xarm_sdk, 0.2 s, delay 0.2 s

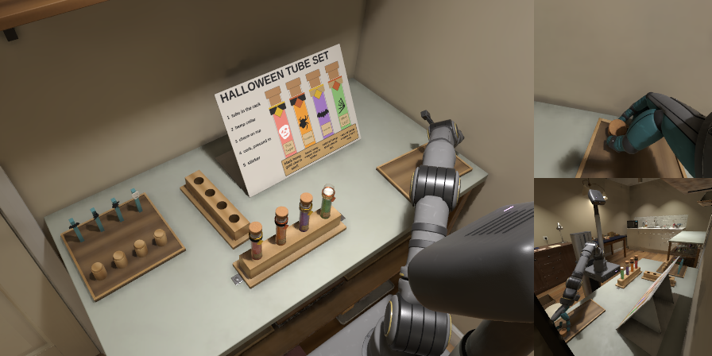R 429 -564 34, 47 -17 -87, -33 -94 0, 16, tips 13 18 105, 13 56 106, 5 37 62. Base. Camera -71 432 960, 55 -39 -74, -58 -82 0
arm.set_servo_cartesian([428.5, -564.3, 34.5, 179.8, -29.8, -19.4])
arm.set_gripper_position(164)
arm.move_thumb(13.1, 18.3, 104.7)
arm.move_index(13.0, 56.4, 105.8)
arm.move_middle(5.0, 36.5, 62.3)
base.move(0.0, 0.0, 0.0)

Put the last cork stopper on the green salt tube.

arm.set_servo_cartesian([425.8, -524.9, 89.8, 179.8, -29.8, -18.8])
arm.set_gripper_position(0)
arm.move_thumb(14.5, 38.1, 99.4)
arm.move_index(15.5, 39.1, 99.4)
arm.move_middle(5.1, 36.7, 57.4)
base.move(0.0, -0.2, 0.0)
